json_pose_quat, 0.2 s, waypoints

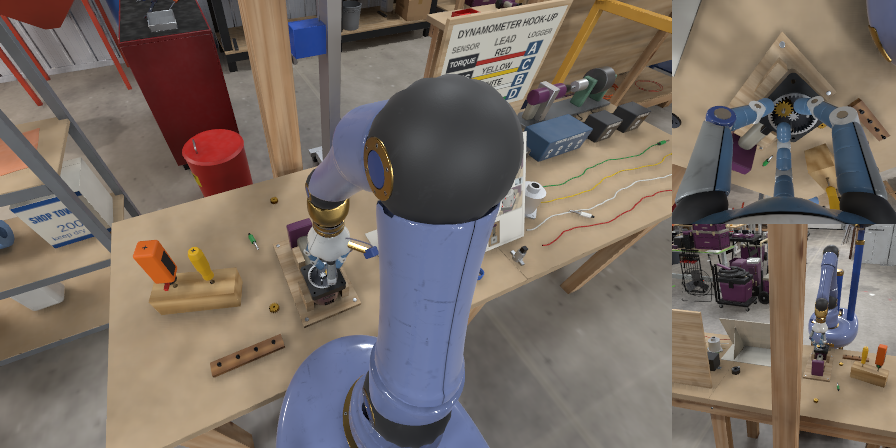R 368 -17 119, 0 0 -100, -22 98 0, 28, tips 0 -22 147, 19 11 147, -19 11 147. Base. Camera 11 121 733, 59 -25 -77, -39 -92 0
{"arm": {"position": [0.368, -0.017, 0.119], "rotation": [0.001, 0.109, -0.994, -0.002], "gripper": 0.028, "thumb": [0.000, -0.022, 0.147], "index": [0.019, 0.011, 0.147], "middle": [-0.019, 0.011, 0.147]}, "base": [0.000, 0.000, 0.000]}

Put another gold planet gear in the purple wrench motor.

{"arm": {"position": [0.368, -0.017, 0.134], "rotation": [0.000, 0.103, -0.995, 0.000], "gripper": 0.029, "thumb": [0.000, -0.021, 0.146], "middle": [-0.020, 0.011, 0.147]}}
